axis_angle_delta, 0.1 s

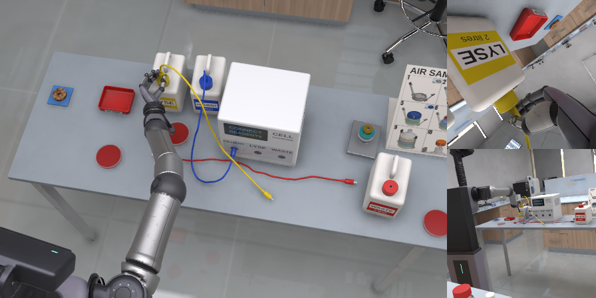R 784 -196 1035, 86 -51 5, 51 85 -12, 10, tips 14 29 104, 17 52 106, 3 51 105, -10 43 102. Base. Camera -174 -448 2538, 42 4 -91, -3 -100 -6

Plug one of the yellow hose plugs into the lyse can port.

position: 0.0 0.0 0.2; rotation: -0.11 -0.97 -0.22 0.2; gripper: 0.0; thumb: -0.1 0.3 -0.2; index: 0.0 -0.2 -0.2; middle: 0.0 0.1 -0.1; ring: -0.1 0.9 0.1
base: 0.0 0.0 0.0
